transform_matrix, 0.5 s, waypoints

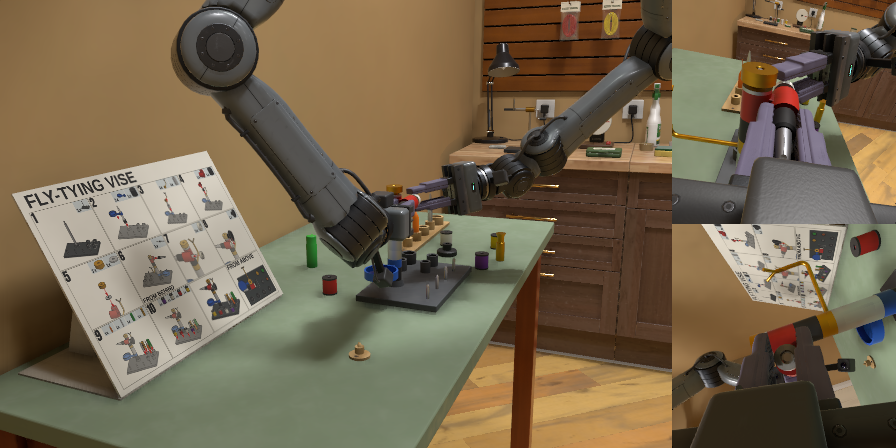R 250 61 168, -1 99 -12, -12 -12 -99, 21. L 188 120 168, 71 -70 0, -70 -71 0, 19. Base. Camera -839 594 424, 92 -32 -24, -33 -94 -3
right matrix: 0.993 -0.121 -0.012 0.250 -0.003 -0.121 0.993 0.061 -0.121 -0.985 -0.121 0.168; gripper: 0.021
left matrix: 0.002 -0.704 0.710 0.188 0.002 -0.710 -0.704 0.120 1.000 0.002 0.000 0.168; gripper: 0.019
base: 0.000 0.000 0.000

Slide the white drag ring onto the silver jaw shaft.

right matrix: 0.993 -0.120 -0.012 0.242 -0.003 -0.121 0.993 0.067 -0.121 -0.985 -0.120 0.168; gripper: 0.015
left matrix: 0.001 -0.702 0.712 0.189 0.002 -0.712 -0.702 0.119 1.000 0.002 0.000 0.168; gripper: 0.000
